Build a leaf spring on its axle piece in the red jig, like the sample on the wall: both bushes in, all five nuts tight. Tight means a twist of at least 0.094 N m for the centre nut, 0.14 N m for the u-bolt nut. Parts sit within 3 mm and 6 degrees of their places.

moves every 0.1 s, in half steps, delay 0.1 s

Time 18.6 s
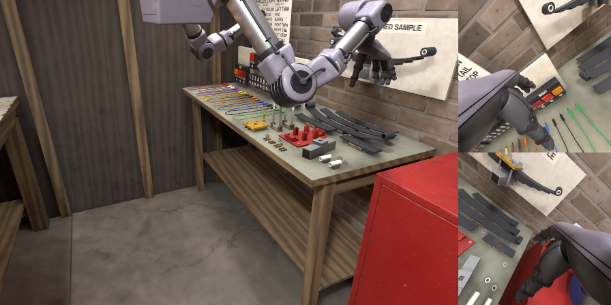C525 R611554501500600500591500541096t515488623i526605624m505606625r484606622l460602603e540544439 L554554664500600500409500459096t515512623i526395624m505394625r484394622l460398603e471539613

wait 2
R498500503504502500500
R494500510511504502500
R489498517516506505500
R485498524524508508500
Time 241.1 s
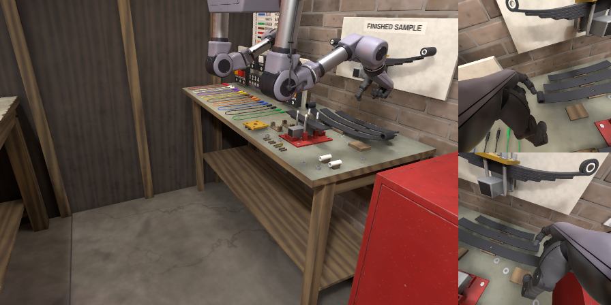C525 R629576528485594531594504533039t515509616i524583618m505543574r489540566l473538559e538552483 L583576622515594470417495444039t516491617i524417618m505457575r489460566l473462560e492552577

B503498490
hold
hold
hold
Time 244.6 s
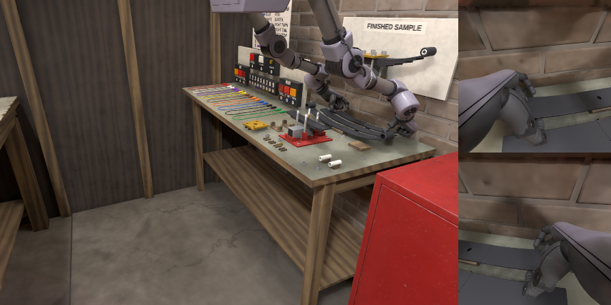C525 R673620557479584550595507530033t516514611i524580613m505543574r489540566l473538560e593539504 L642619628523584450415493448033t516487611i524421613m505456574r489460566l473462559e550536604

Rt498500500
Rt498502499i500499499 Lt498498499i500501499
Rt498505498i500496497 Lt498495497i499504497
Ri500495497 Li499505497
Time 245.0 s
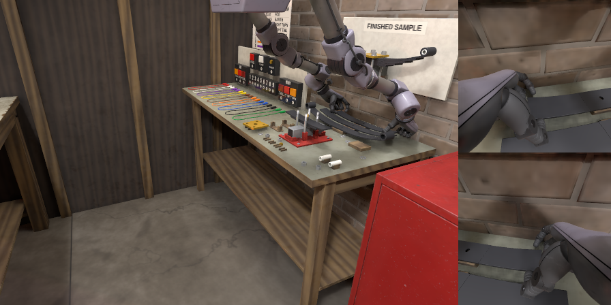C525 R674620557478584550595507529033t518514610i524579612m505543574r489540566l473538560e594538505 L642620628523584450415492448033t517487611i524421612m505456574r489460566l473462559e551535604

R495506497t498505498i500496498 Lt498495498
Ri500496499 Lt498501500i499504499
Rt497506500i499495500 Li499505500
Rt497506500
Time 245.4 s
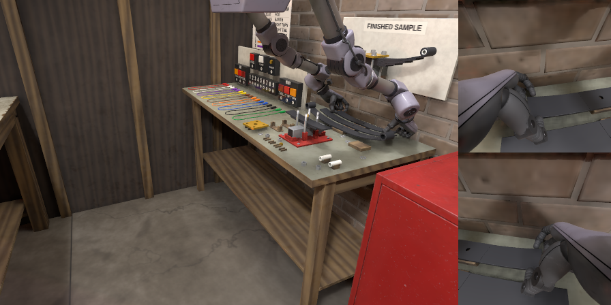C525 R673620557478584550595507529026t518517608i523573609m505543574r489540566l473538560e594538505 L642620628523584450415492448027t517484609i523428609m505456574r489460566l473462559e551535604

Rt498504500i500498500 Li500500501
Rt498512497i499491496m500500497r500500498l500500498 Lt499493499i500505498m500500499r500500499l500500499
Rt500519494i499484492r500500497 Lt500484496i499512494m500500497r500500497l500500497
Rt500523493i499481491m500500497l500500497 Lt500477494i498519490
Rt500523493i498480491m500500497r500500497 Lm500500497r500500497
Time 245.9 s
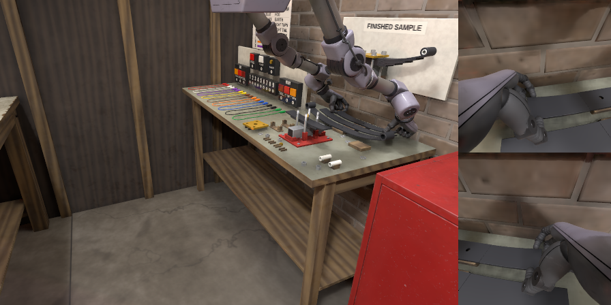C525 R673620557478584550595507529025t518518608i523572609m505544572r489540564l473538558e594538505 L642620628523584450415492448025t517483609i523430609m505456572r489460564l473462557e551535604

Rm500500497r500500497l500500498 Lt500476493i498520490m500500497r500500497l500500498
Rm500500497l500500498 Lt501476493m500500497l500500498
Rm500500497r500500497l500500498 Lm500500497r500500497l500500498
Lm500500497r500500497l500499498
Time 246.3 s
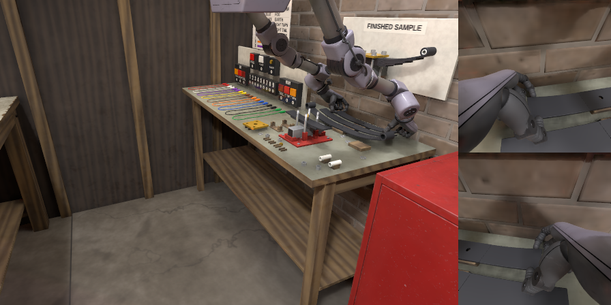C525 R673620557478584550595507529025t518519609i523572609m505544568r489540561l473538555e594538505 L642620628522584450415492448025t517483609i523430609m505456569r489460561l473462555e551535604

R497500498m500500497r500501497l500501498 L497498501
R495494497 L497492501m500500497r500499497l500499498
R497490498t500523492m500500497r500501498l500501498 L497486501
R501486498 L499482502
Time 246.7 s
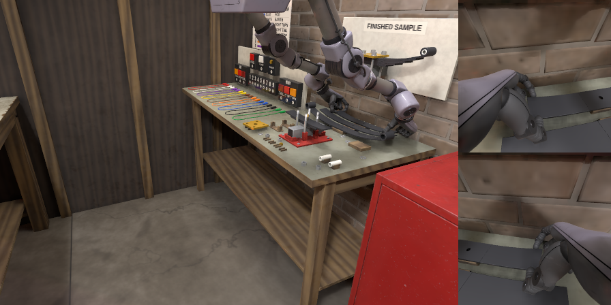C525 R672620557478584550595507529024t516519610i523572610m505544565r488541558l473539553e592539504 L641619628522584450415492448025t516483610i523430609m505456565r488459557l473461553e550536603

R504486500t502523491m500501498r500501498l500501498 L502484504m500499498r500499499l500499498
R504490500
R503494499 L501496503
hold
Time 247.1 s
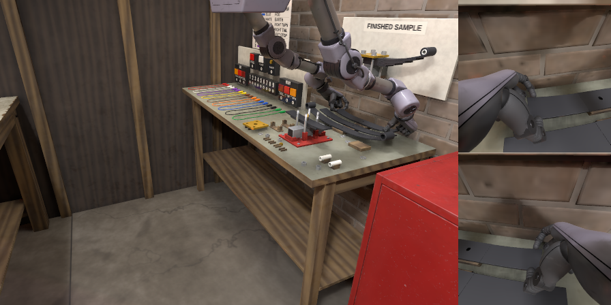C525 R673618557478584550595507529024t516519610i523572610m505545563r488542556l472540551e591540504 L641617628523584451415493448025t515483610i523430609m505455563r488458556l472460551e548537602

R502494497
R501496498
L498498503
L500498504
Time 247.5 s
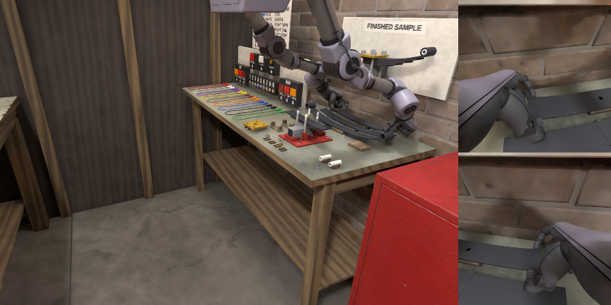C525 R672618557479584550595507529024t516519610i523572610m505545563r488542556l472540551e590540504 L641617628523584451415493448025t515483610i523430609m505455563r488458556l472460551e548537602

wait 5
Rt503523491r500501500l500501500
Lt503476491r500499499l500499500
hold
hold
hold
hold
Rt504523490
hold
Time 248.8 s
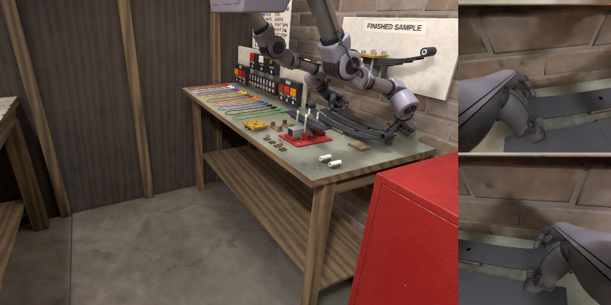C525 R672618557479584550595507529024t516519610i523572610m505545563r488543556l472540551e590540504 L641618628523584450415493448025t515483610i523430610m505455563r488457555l472459551e548537602

hold
hold
hold
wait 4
Lt504477490i498521490
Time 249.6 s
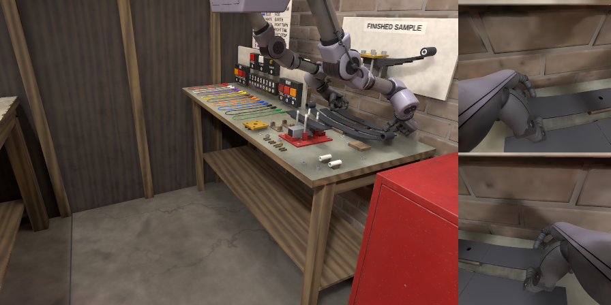C525 R672618557479584550595507530024t517520610i523573610m505545563r488543556l472540551e590540504 L641618628523584450415492448025t516482610i523430610m505455563r488457555l472459551e548537603

hold
hold
R506500499 L505502503
R510504499 L510506504
